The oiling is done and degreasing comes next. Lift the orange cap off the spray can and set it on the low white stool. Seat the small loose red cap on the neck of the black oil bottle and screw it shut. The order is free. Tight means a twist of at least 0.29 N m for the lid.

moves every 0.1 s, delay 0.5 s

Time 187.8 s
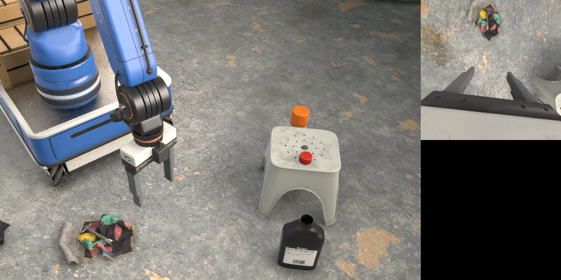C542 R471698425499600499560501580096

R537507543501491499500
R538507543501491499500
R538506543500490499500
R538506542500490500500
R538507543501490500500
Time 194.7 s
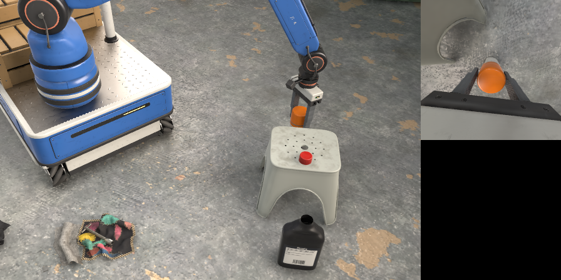C542 R587753555500600500457500590074

hold
hold
hold
hold
hold
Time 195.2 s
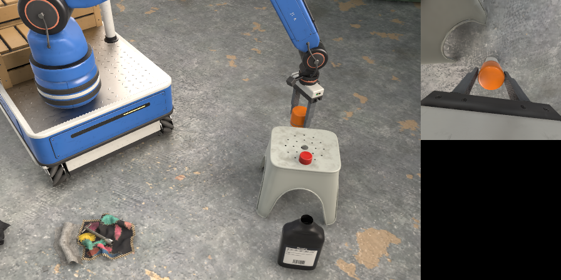C542 R587750555500600500457500590074

R500499500
R500501500500500499496
R500505500
R500507500
R500508500
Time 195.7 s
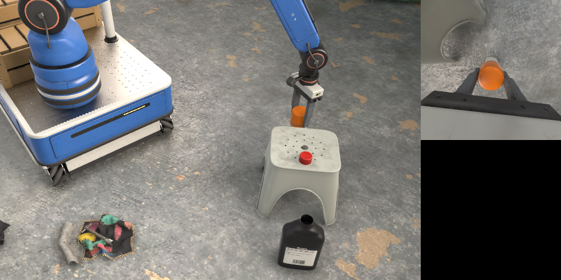C542 R587750555500600500457500590065

R499506500500500500507
hold
hold
hold
hold
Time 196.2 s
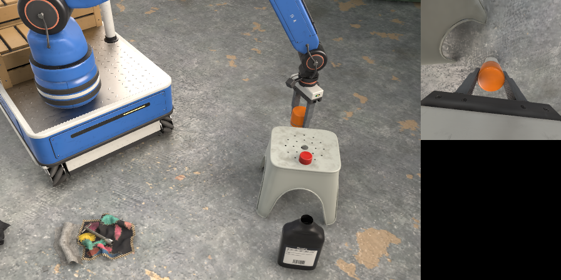C542 R588752555500600500457500590065

hold
hold
R499499500
R499498500500500500514
R499498500500500500509
